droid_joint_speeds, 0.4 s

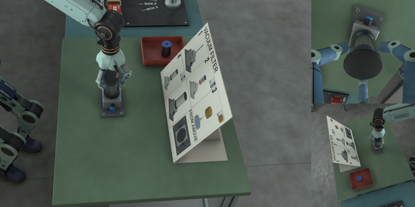R joints 4 34 69 1 67 166, 581 -36 134, -1 1 -100, -99 -17 0, 59, tips 0 -37 146, 33 19 146, -33 18 146. Torso joints 219. Camera 925 -907 1201, -12 60 -79, 96 28 6

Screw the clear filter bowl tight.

[0.00, -0.01, 0.01, 0.01, -0.02, -1.99, 0.56, 0.000, -0.007, 0.000, 0.000, 0.000, 0.000, 0.000, 0.000, 0.000, 0.000]
